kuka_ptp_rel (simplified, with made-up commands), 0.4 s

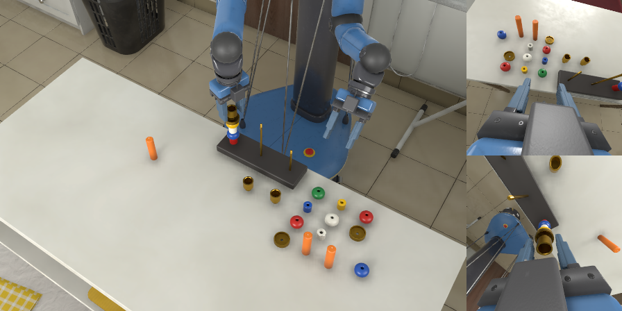R joints -39 52 49 1 -101 -38, 561 183 156, -1 0 -100, 98 -22 -1, 45. L joints 46 -4 122 27 -82 -34, 453 459 149, 70 9 -71, 13 -99 0, 54. Torso joints 667. Camera 1276 889 1217, -44 -44 -78, -67 74 -4

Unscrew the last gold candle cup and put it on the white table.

R: PTP_REL {A1 0.10, A2 -0.23, A3 0.55, A4 0.28, A5 0.00, A6 26.79}
